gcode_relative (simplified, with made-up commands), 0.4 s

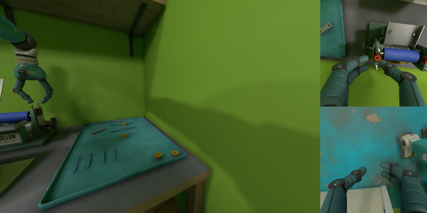R -83 -337 347, 0 0 -100, 34 94 0, 33, tips 0 -26 146, 12 24 147, -12 24 147. L 105 792 986, 0 12 -99, -97 22 3, 25, tips 0 22 146, 12 -20 147, -12 -20 147. Base. Head 46 11. Camera 170 67 1047, 68 71 -19, 72 -70 0

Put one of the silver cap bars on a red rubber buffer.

T1 G91 G1 X0.0 Y0.0 Z0.0 A0.0 B0.0 C0.0 S33.2
T2 G91 G1 X42.4 Y-7.9 Z2.8 A-0.9 B4.2 C-37.1 S24.9
